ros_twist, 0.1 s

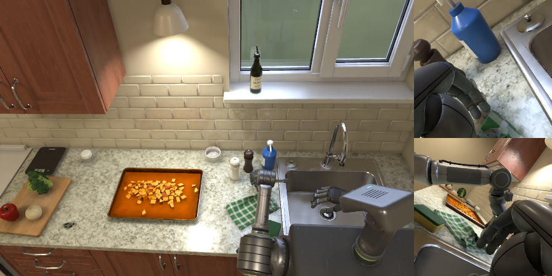R 545 -40 988, 11 61 -79, 15 77 62, 40, tips 18 26 148, 25 84 149, 5 84 149, -15 85 145, -33 88 130. L 685 206 941, 0 0 -100, -99 -14 0, 31, tips 18 -31 148, 25 -80 149, 5 -79 149, -15 -80 145, -33 -82 130. Camera -384 311 2292, 73 11 -68, 9 -99 -7

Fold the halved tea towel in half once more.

right_twist: {linear: {x: 0.000, y: 0.000, z: 0.000}, angular: {x: 0.00, y: 0.00, z: 0.00}}
right_gripper: {position: 0.040}
right_thumb: {thumb_x: 0.000, thumb_y: 0.000, thumb_z: 0.000}
right_index: {index_x: 0.000, index_y: 0.000, index_z: 0.000}
right_middle: {middle_x: 0.000, middle_y: 0.000, middle_z: 0.000}
right_ring: {ring_x: 0.000, ring_y: 0.000, ring_z: 0.000}
right_little: {little_x: 0.000, little_y: 0.000, little_z: 0.000}
left_twist: {linear: {x: -0.008, y: 0.005, z: 0.106}, angular: {x: 0.00, y: 0.01, z: -0.09}}
left_gripper: {position: 0.031}
left_thumb: {thumb_x: 0.000, thumb_y: 0.000, thumb_z: 0.000}
left_index: {index_x: 0.000, index_y: 0.000, index_z: 0.000}
left_middle: {middle_x: 0.000, middle_y: 0.000, middle_z: 0.000}
left_ring: {ring_x: 0.000, ring_y: 0.000, ring_z: 0.000}
left_little: {little_x: 0.000, little_y: 0.000, little_z: 0.000}
